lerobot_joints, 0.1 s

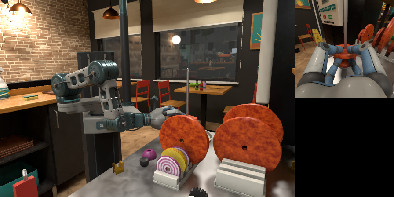R joints 79 -116 69 107 -82 -38 53, 300 343 109, 3 100 -6, 71 -6 -71, 24, tips 0 -21 155, 21 0 155, 0 22 156, -22 0 156. Torso joints 570. Base. Camera 1122 -96 382, -93 31 -19, 32 95 -3
{"j1.pos": 79.3, "j2.pos": -116.3, "j3.pos": 68.7, "j4.pos": 107.2, "j5.pos": -82.5, "j6.pos": -38.1, "j7.pos": 52.9, "grip.pos": 15, "thumb_x.pos": 0.0, "thumb_y.pos": -20.6, "thumb_z.pos": 154.8, "index_x.pos": 20.5, "index_y.pos": 0.0, "index_z.pos": 155.4, "middle_x.pos": 0.0, "middle_y.pos": 22.4, "middle_z.pos": 156.1, "ring_x.pos": -22.4, "ring_y.pos": 0.0, "ring_z.pos": 155.8, "t1.pos": 570.0, "forward.pos": 0.0, "left.pos": 0.0, "turn_left.pos": 0.0}

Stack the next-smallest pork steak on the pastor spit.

{"j1.pos": 79.3, "j2.pos": -116.3, "j3.pos": 68.7, "j4.pos": 107.1, "j5.pos": -82.6, "j6.pos": -38.1, "j7.pos": 52.8, "grip.pos": 19, "thumb_x.pos": 0.0, "thumb_y.pos": -23.3, "thumb_z.pos": 154.7, "index_x.pos": 22.7, "index_y.pos": 0.0, "index_z.pos": 155.2, "middle_x.pos": 0.0, "middle_y.pos": 24.5, "middle_z.pos": 155.9, "ring_x.pos": -24.5, "ring_y.pos": 0.0, "ring_z.pos": 155.6, "t1.pos": 570.1, "forward.pos": 0.0, "left.pos": 0.0, "turn_left.pos": 0.0}
